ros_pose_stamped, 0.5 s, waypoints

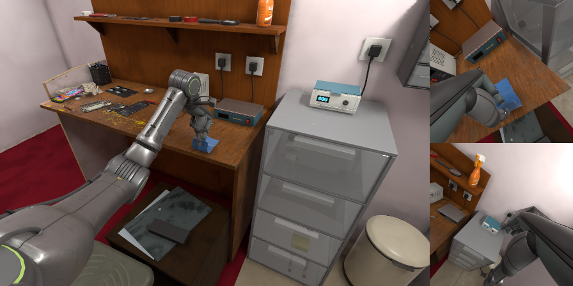R 710 10 1334, 0 0 -100, 100 0 0, 114, tips 18 -13 147, 25 124 148, 5 125 149, -15 125 145, -33 123 122. L 742 408 794, -26 -1 -97, -97 -1 26, 0, tips 18 -39 148, 21 -56 148, 7 -53 75, -12 -51 67, -26 -49 61. Head 27 34. Camera 135 43 1269, 74 37 -56, 45 -89 0
right_pose: {position: {x: 0.7102, y: 0.0100, z: 1.3341}, orientation: {x: 0.707, y: 0.707, z: -0.001, w: 0.001}}
right_gripper: {position: 0.1142}
right_thumb: {thumb_x: 0.0177, thumb_y: -0.0127, thumb_z: 0.1470}
right_index: {index_x: 0.0251, index_y: 0.1241, index_z: 0.1484}
right_middle: {middle_x: 0.0047, middle_y: 0.1246, middle_z: 0.1491}
right_ring: {ring_x: -0.0149, ring_y: 0.1251, ring_z: 0.1447}
right_little: {little_x: -0.0334, little_y: 0.1229, little_z: 0.1224}
left_pose: {position: {x: 0.7415, y: 0.4084, z: 0.7944}, orientation: {x: 0.705, y: -0.697, z: -0.090, w: 0.095}}
left_gripper: {position: 0.0000}
left_thumb: {thumb_x: 0.0184, thumb_y: -0.0392, thumb_z: 0.1475}
left_index: {index_x: 0.0208, index_y: -0.0561, index_z: 0.1479}
left_middle: {middle_x: 0.0075, middle_y: -0.0534, middle_z: 0.0747}
left_ring: {ring_x: -0.0119, ring_y: -0.0509, ring_z: 0.0666}
left_little: {little_x: -0.0261, little_y: -0.0493, little_z: 0.0606}
head: {pan: 0.470, tilt: 0.593}

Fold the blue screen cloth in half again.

right_pose: {position: {x: 0.7100, y: 0.0099, z: 1.3342}, orientation: {x: 0.707, y: 0.707, z: -0.001, w: 0.000}}
left_pose: {position: {x: 0.7604, y: 0.4076, z: 0.8009}, orientation: {x: 0.701, y: -0.692, z: -0.123, w: 0.121}}
left_thumb: {thumb_x: 0.0194, thumb_y: -0.0516, thumb_z: 0.1442}
left_index: {index_x: 0.0229, index_y: -0.0442, index_z: 0.1429}
left_middle: {middle_x: 0.0075, middle_y: -0.0527, middle_z: 0.0752}
left_ring: {ring_x: -0.0120, ring_y: -0.0506, ring_z: 0.0666}
left_little: {little_x: -0.0254, little_y: -0.0489, little_z: 0.0611}
